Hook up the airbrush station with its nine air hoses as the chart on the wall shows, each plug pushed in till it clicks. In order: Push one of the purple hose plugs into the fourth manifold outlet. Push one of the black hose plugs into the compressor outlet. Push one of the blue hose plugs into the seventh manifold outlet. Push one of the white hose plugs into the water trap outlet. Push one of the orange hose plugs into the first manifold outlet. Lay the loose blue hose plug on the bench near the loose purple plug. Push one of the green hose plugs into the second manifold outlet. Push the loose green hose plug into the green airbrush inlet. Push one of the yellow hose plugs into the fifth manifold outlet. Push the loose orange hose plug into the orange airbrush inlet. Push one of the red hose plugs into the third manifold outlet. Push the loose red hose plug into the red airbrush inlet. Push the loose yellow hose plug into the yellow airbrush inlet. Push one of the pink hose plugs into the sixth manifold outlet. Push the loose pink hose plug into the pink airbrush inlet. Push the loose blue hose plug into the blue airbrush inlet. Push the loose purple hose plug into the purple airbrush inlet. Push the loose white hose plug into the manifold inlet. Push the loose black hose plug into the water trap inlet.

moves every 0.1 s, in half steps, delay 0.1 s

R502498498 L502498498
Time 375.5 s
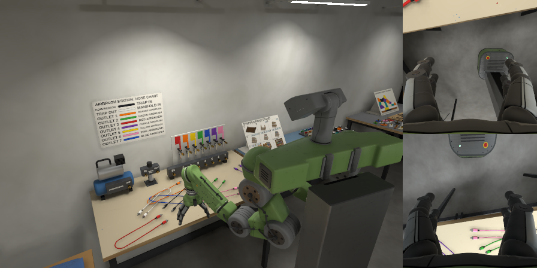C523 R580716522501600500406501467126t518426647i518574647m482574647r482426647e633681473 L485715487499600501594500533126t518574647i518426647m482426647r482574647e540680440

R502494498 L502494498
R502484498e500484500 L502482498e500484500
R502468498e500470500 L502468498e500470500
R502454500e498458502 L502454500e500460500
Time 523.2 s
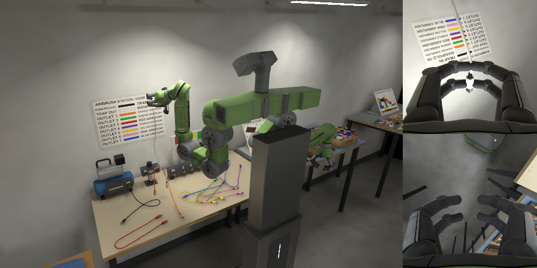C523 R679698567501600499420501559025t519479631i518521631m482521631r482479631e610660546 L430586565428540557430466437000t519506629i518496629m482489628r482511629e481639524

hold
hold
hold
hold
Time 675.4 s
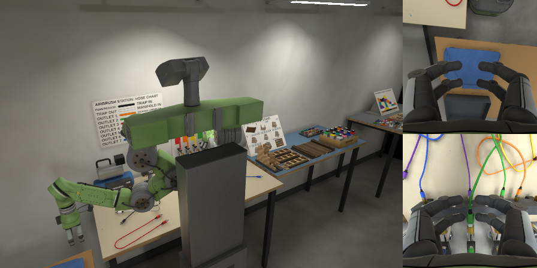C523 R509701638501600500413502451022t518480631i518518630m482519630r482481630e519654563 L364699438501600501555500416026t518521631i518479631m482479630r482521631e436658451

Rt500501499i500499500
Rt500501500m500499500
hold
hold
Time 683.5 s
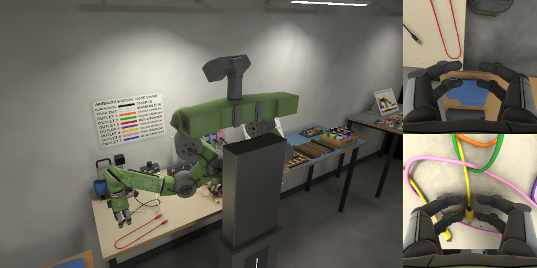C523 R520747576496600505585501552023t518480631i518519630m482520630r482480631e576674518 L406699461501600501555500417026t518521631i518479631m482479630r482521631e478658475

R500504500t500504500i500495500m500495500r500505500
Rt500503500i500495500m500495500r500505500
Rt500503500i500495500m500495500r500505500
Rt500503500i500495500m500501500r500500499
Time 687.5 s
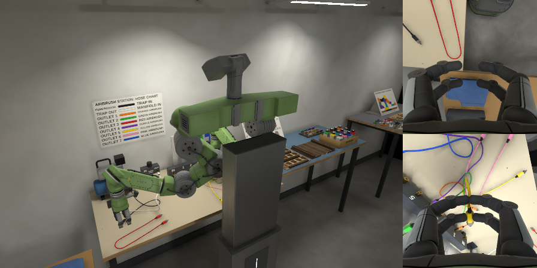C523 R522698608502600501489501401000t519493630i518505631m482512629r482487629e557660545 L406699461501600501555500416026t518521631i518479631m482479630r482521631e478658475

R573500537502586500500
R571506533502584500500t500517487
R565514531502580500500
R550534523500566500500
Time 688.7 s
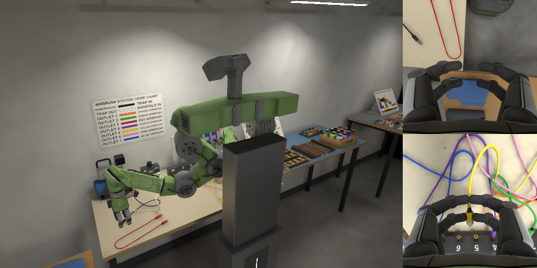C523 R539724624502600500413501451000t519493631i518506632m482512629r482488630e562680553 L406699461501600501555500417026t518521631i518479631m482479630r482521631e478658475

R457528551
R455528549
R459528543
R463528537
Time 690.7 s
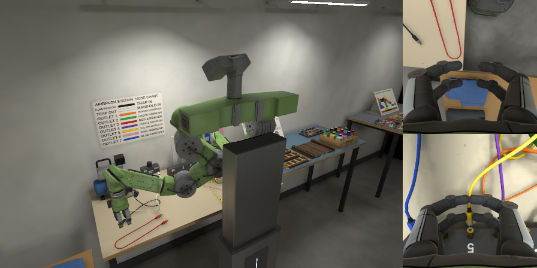C523 R524736642501600500413501451000t519493631i518506632m482511629r482487630e552674571 L406699461501600501555500417026t518521631i518479631m482479630r482521631e478658475

R492494514r500527480
R492496512
R492498512
R494498512
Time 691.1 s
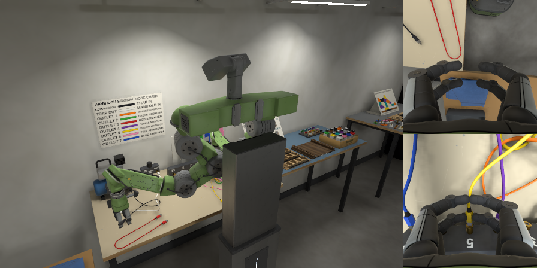C523 R522736645502600500413501451000t519493631i518506632m482511629r482487631e550671574 L406699461501600501555500417026t518521631i518479631m482479630r482521631e478658475

R494496514m500476482
R492496516
R492496518
R492496516
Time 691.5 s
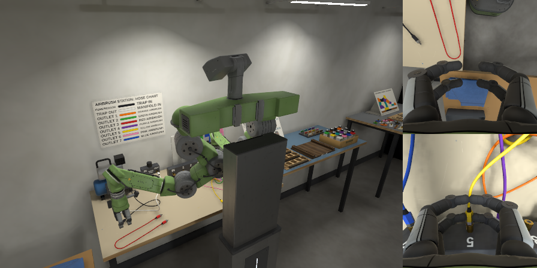C523 R521736647501600500413501451000t519493631i518506632m482511629r482487631e549669576 L406699461501600501555500416026t518521631i518479631m482479630r482521631e478658475

hold
hold
hold
hold
R496494508
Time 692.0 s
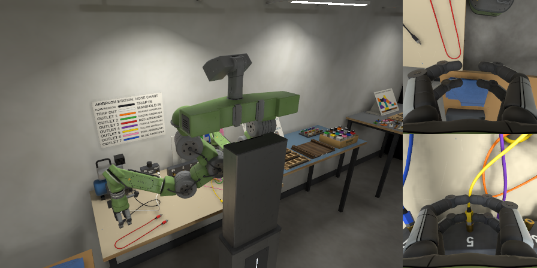C523 R521737647501600500413501451000t519493631i518506632m482511629r482487631e549668577 L406698461501600501555500416026t518521631i518479631m482479630r482521631e478658475

R498494504
R500494500
R502494496
R502494494
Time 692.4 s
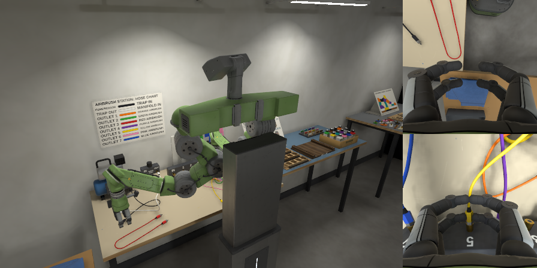C523 R521737647501600500413501451000t519493631i518506632m482511629r482487631e550670576 L406699462501600501555500417026t518521631i518479631m482479630r482521631e478658475

hold
hold
R502496496
hold
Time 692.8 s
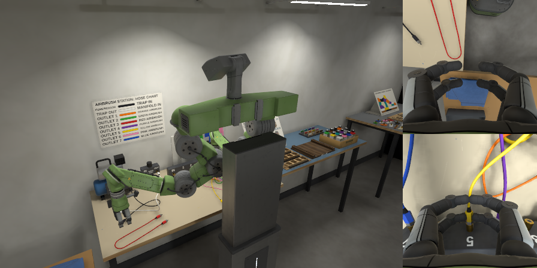C523 R521736647501600500413501451000t519493631i518506632m482511629r482487631e550670576 L406699462501600501555500417026t518521631i518479631m482479630r482521631e479658475

hold
hold
Rt499517487i500474478m500477484r500526481 L498502502500514500500
Rt499508493i500486488m500487491r500516489 L494508508500530500500
Rt499494499i500505497m500501499r500501497e500500498 L486514516500550500500e484524500
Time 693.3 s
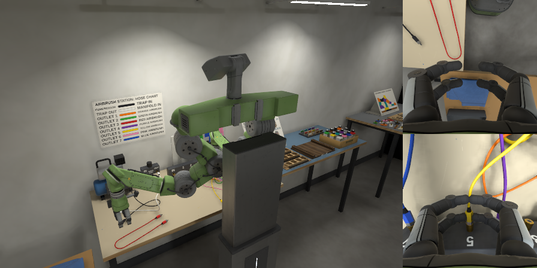C523 R521736647501600500413501451000t519493631i518506632m482511629r482487631e550670576 L406699462501600501552500414026t518521631i518479631m482479630r482521631e478659475

Rt500487500i500514499m500509501r500493500e500498500 L480518524500570500500e476530500
Rt500486501i500516500m500511501r500491500 L475520528500584500500e478520502
R500498498t500490501i500514501r500491501 L475520532500588500500e480508502
R502494500t500497500i500506500m500504501r500496500 L475520534502588500500e480506504
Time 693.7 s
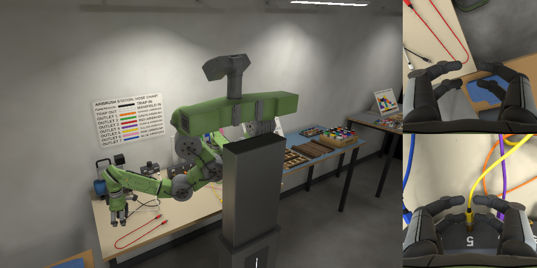C523 R521736646501600500413501451018t518482631i518516630m482517630r482483630e550670575 L401703467502600500505500400026t518521631i518479631m482479630r482521631e474663475

R504490498i500501500 L475520534502590500500
R508480490t500501500r500501500 L475522534500590502500
R514472480 L477522534500590502500
R527470469i500499500 L479522532500588500500
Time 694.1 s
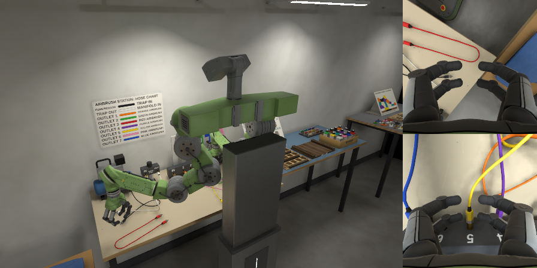C523 R522734646501600501413501451027t518479631i518522630m482521631r482479631e550670574 L395708475502600499442500419026t518521631i518479631m482479630r482521631e469666476

R539474457 L483520534500590502500
R547476447 L487522536502590502500
R551478443 L491524536502588500500
R549478445 L491524538500588500500
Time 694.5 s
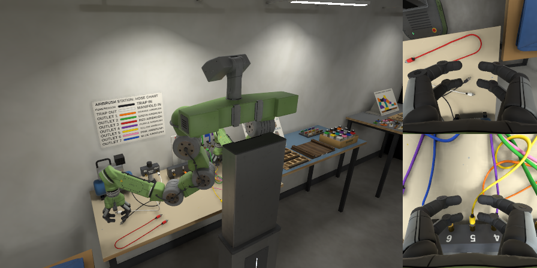C523 R529728637501600501413501451025t518479631i518521630m482521631r482479631e555676566 L391713482501600498404500473026t518521631i518479631m482479630r482521631e465672477

R543474449 L491524538500588502500
R531460459 L493524536500586502500
R521444470 L495524532502580502500
R514432480 L496518524502560502500
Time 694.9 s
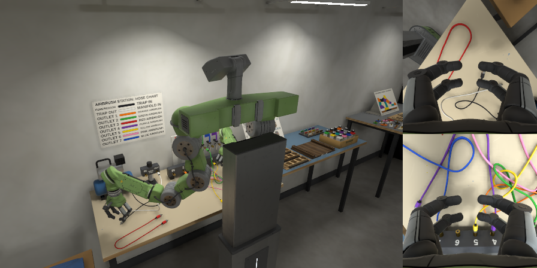C523 R537721627501600501413501451025t518479631i518521630m482521631r482479631e560678556 L389718491500600498407501538026t518521631i518479631m482479630r482521631e462676479

R510426484e500450500 L496510516500538502500e498510502
R510426484498502500500e500464502 L500504508500520500500e494508504
R516432482498506500500
R536452479498514498500
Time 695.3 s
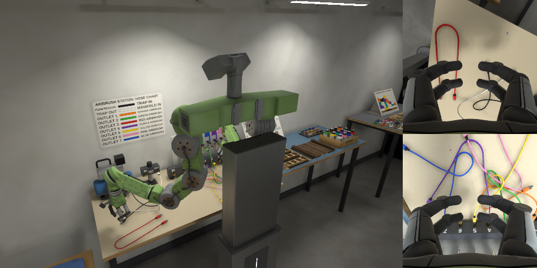C523 R539706623501600501413501451025t518479631i518521630m482521631r482479631e561671554 L388721495499600498425500566026t518521631i518479631m482479630r482521631e461679481

R560468479498524498500
R588486490498532500500
R610496504498536500500
R620500508498540500500 L502498500
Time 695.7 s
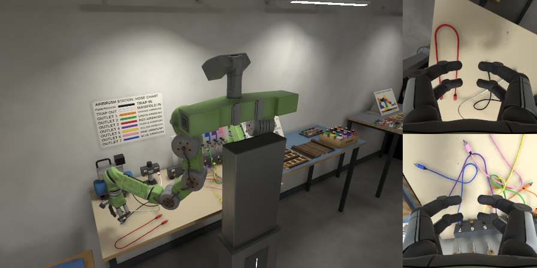C523 R551699619501600501406501466025t518479631i518521630m482521631r482479631e565664549 L388721495499600498425500566026t518521631i518479631m482479630r482521631e461679481

R624500506500540500500
R626500498500540498500
R626500488500540498500
R624500478500540498500
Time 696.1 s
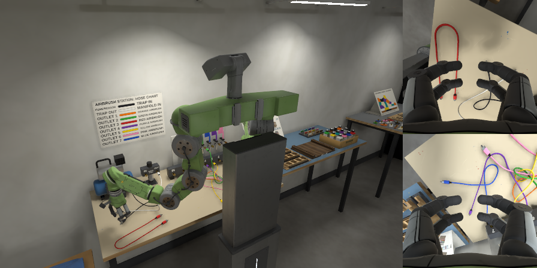C523 R578698620500600500400500495025t518479631i518521630m482521631r482479631e572663549 L388721495499600498425500566026t518521631i518479631m482479630r482521631e461679481

R621500468500540498500
R613498454500538498500
R607498438498538498500
R596500422498540498500
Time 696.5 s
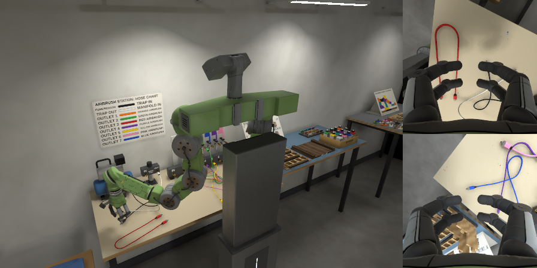C523 R603698614500600500403500525025t518479631i518521630m482521631r482479631e579663547 L388721495499600498425500566026t518521631i518479631m482479630r482521631e461679481

R586502410500540498500
R576502401500540498500
R570500395498540498500
R568500393498540498500
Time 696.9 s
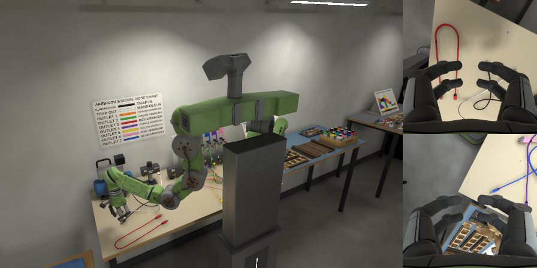C523 R622699595500600500415500552025t518479631i518521630m482521631r482479631e580664537 L388721495499600498425500566026t518521631i518479631m482479630r482521631e461679481

R564500391498540498500
R560502389498540500500
R558502389498540500500
R554502393496538500500
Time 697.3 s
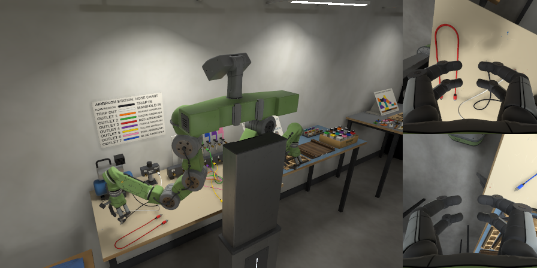C523 R635698572500600500434500575025t518479631i518521630m482521631r482479631e578664530 L388721495499600498425500566026t518521631i518479631m482479630r482521631e461679481

R548502399496534500500
R536502423498526498500
R523500450498518498500
R512500476
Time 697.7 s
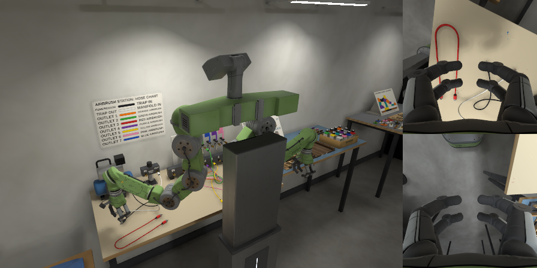C523 R645699551500600500455500589025t518479631i518521630m482521631r482479631e578664527 L388721495499600498425500566026t518521631i518479631m482479630r482521631e461679481

R506500492
hold
hold
hold
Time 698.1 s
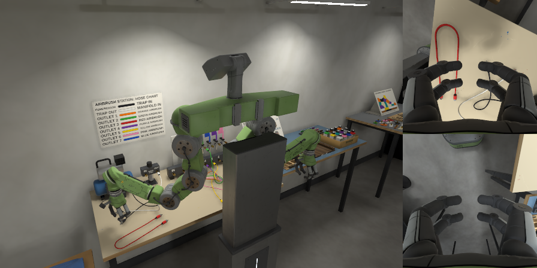C523 R646699548500600499458501591025t518479631i518521630m482521631r482479631e579664527 L388721495499600498425500566026t518521631i518479631m482479630r482521631e461679481

hold
R500500500
L500500498
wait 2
L500498500
hold
B501497500
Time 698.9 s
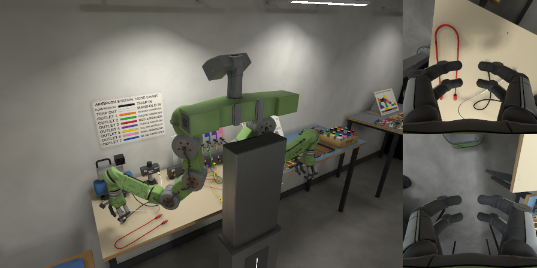C523 R646699548501600499458501591025t518479631i518521630m482521631r482479631e578664527 L388721495499600498425500566026t518521631i518479631m482479630r482521631e461679481

B501487500
B501474500
B501462500
B502453500
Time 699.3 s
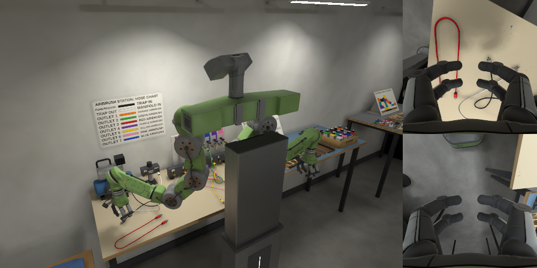C523 R651698552501600499458501591025t518479631i518521630m482521631r482479631e583664530 L393722498500600499425500566026t518521631i518479631m482479630r482521631e466679484

B502447500
B502445500
B502446500
B502453500
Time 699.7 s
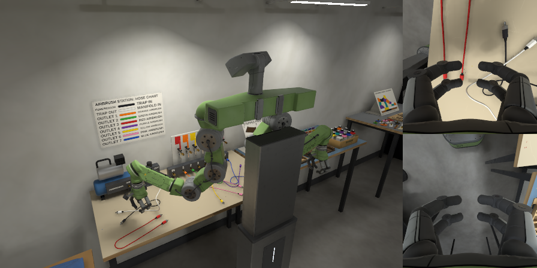C523 R673699565500600498458501591025t518479631i518521630m482521631r482479631e602664542 L415721511499600498425500566026t518521631i518479631m482479630r482521631e485679495

B502462499
B501474499
B501487500
hold
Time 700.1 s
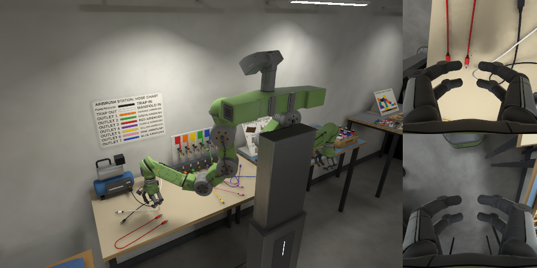C523 R686699573500600498458502591025t518479631i518521630m482521631r482479631e617664551 L427721519498600498425500566026t518521631i518479631m482479630r482521631e499679505

hold
hold
hold
hold
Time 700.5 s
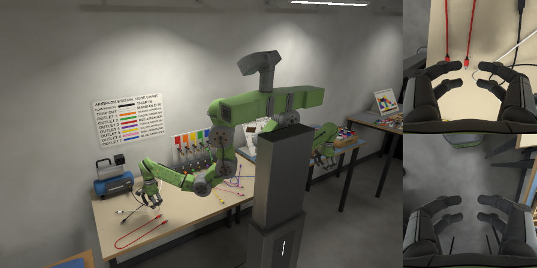C523 R684698572501600499458501591025t518479631i518521630m482521631r482479631e617664551 L425722518499600499425500566026t518521631i518479631m482479630r482521631e499679505

L510508502
L510526500
L508548496
L506560494
